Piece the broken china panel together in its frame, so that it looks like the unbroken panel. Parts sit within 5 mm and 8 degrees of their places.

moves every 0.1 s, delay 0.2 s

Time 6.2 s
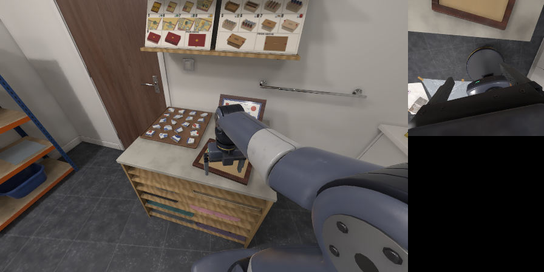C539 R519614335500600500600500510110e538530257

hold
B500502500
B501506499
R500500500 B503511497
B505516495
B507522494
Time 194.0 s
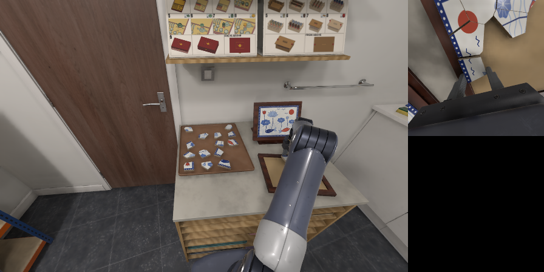C539 R617662393500600499494499400047e576572326

R501503499
R501501499
hold
R500499499
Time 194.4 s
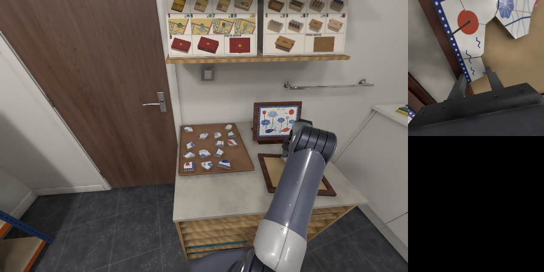C539 R618664393500600499494499400047e577573327

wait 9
R500499499500500500514
R500499499500500500509
hold
hold
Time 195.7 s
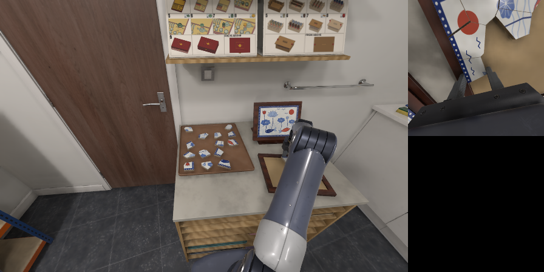C539 R618664393500600499494499400056e577573327

R499499499
R499498499
R499494499
R499489499
R499487499
R500486499
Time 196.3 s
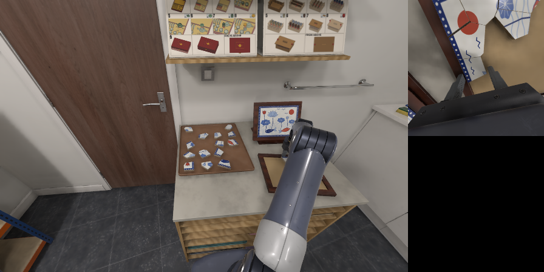C539 R618662393500600499494499400056e576572326

R500487499
R499492499
R499496500
hold
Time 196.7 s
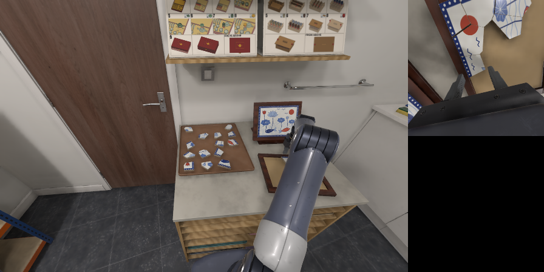C539 R618657393500600499494499400056e576570325

R500499499
hold
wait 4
R498499499500499500514
R497499499500498500500
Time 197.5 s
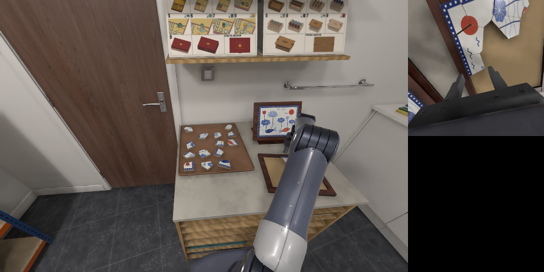C539 R617657393500600499494499400056e576570325

R496498499500497500500
R494498499500496500500
R491499499501494500500
R489499498501492500500
